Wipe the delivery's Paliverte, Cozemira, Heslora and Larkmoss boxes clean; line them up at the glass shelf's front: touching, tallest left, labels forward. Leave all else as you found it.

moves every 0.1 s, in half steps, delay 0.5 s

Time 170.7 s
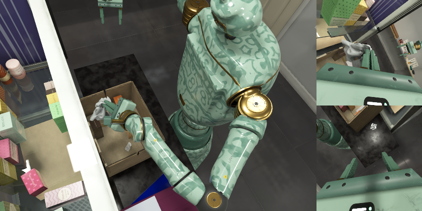C560 R468698481501594466400500498073e532655530 L472692364436541565538443573003e557670276

hold
hold
hold
hold
hold
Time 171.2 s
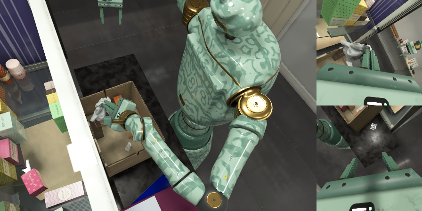C560 R468698481501594466400500498073e532655530 L472692364436541565538443573003e557670276

L500498480492496500500
L499498455480490500500
L496496418464482497500
L495494391452478496500
L495490371444476495500
L492490366440474492500
L477492383447478491500
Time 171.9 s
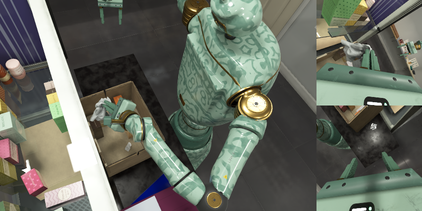C560 R468699481501594466400500498073e532655530 L471692362436542564537444574003e557669275

L455494409457482491500
L420498449473488493500e441476531
L391500482486494497500e419486547
L375502503
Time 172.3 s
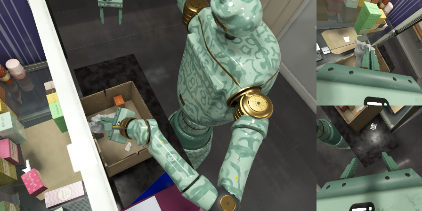C560 R468698481501594466400500498073e532655530 L470691342429559538524470592003e562661271

L373506511
L381510513
L393518513
L416530510
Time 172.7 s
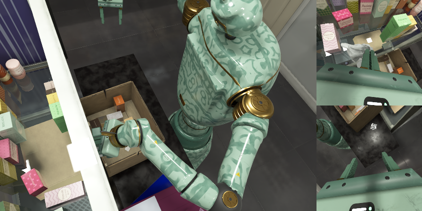C560 R468698481501594466400500498073e532655530 L461689323430570509511498599003e557654274

L439542508
L464548505
L483550505
L495548503
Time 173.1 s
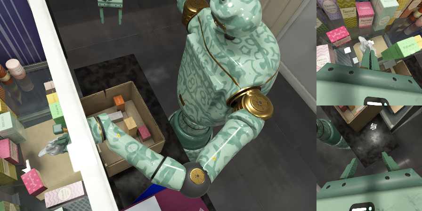C560 R468698481501594466400500498073e532655530 L435691324430571508511500599003e539655288

L502546500
L506540499500500500500
L506532499e504508499
L506522501
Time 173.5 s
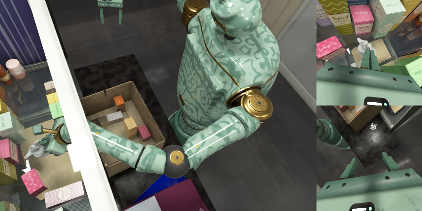C560 R468699481501594466400500498073e532655530 L422699326430571508510500599003e530660300

L504512501500500500540
L504506499500500500540
L502500498500500500540
L502498500500500500524
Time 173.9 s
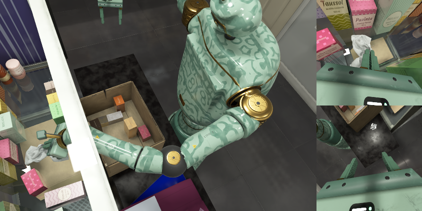C560 R468699481501594466400500498073e532655530 L421709326430571507510500599003e530665301

L500498500
hold
hold
hold
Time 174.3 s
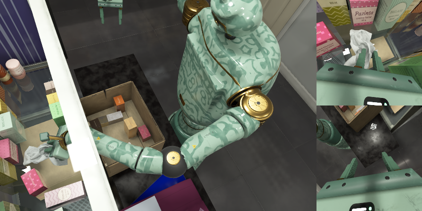C560 R468699481501594466400500498073e532655530 L422712326430571507510500599036e530666301

L504494501
L508486500
L515474499
L523464498
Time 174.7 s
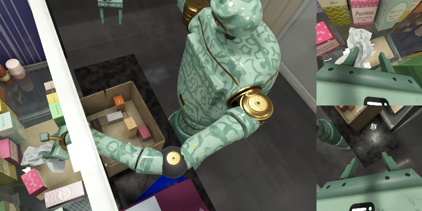C560 R468699481501594466400500498073e532655530 L422712326430571507510500599060e530666301

L537450497
L552440494
L569436493
L581440494
L598452491
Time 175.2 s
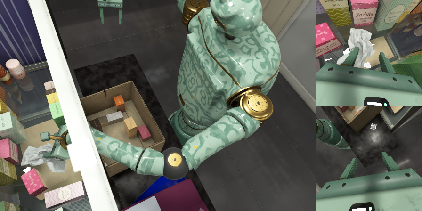C560 R468699481501594466400500498073e532655530 L424709326430571507510500599060e531665299

L612466490e578474436
L622474490e586476440
L624480490
L622482490500500498500
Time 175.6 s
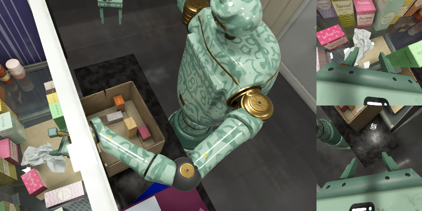C560 R468699481501594466400500498073e532655530 L434698324429570507510500599060e538659289

L614482490
L589486493
L560490496
L529496498
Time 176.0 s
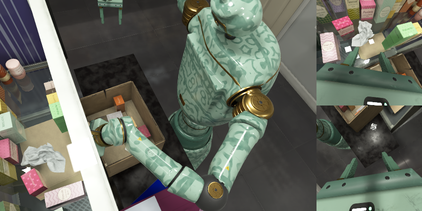C560 R468698481501594466400500498073e532655530 L456690322429570507510500599060e554654276

hold
hold
hold
hold
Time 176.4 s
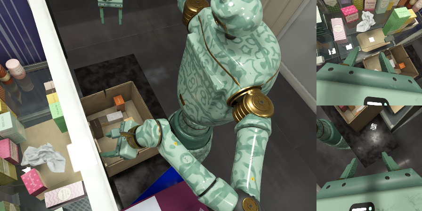C560 R468698481501594466400500498073e532655530 L478686320429570507510500599060e571652268

hold
hold
hold
hold
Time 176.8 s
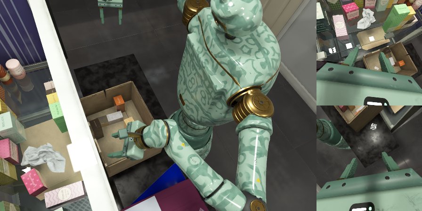C560 R468699481501594466400500498073e532655530 L482686320429571507510500599060e574652267

hold
hold
hold
hold
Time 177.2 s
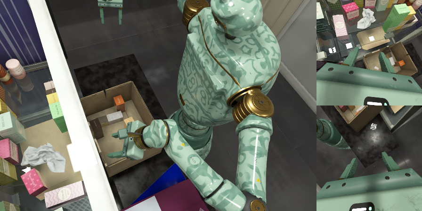C560 R468698481501594466400500498073e532655530 L482686320430571507510500599060e574652267

hold
hold
hold
hold
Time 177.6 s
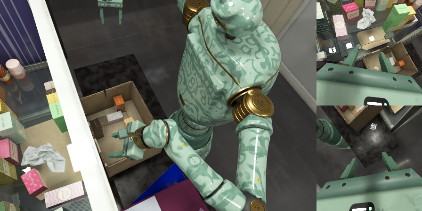C560 R468698481501594466400500498073e532655530 L482686320430571507510500599060e574652267

done
